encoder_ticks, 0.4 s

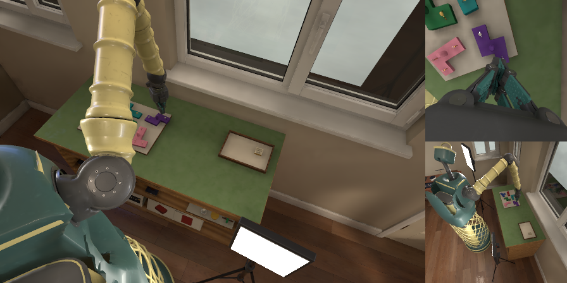R joints 123 23 -19 104 17 -16 -48, 619 -546 127, 2 1 -100, 4 -100 -1, 0. Torso joints 832. Base. Camera -308 -285 1200, 48 -31 -82, -47 -88 6
3447,2308,1835,3235,2242,1866,1504,0,832,0,0,2048

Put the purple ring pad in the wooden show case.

3437,2299,1836,3225,2245,1857,1511,0,832,0,0,2046
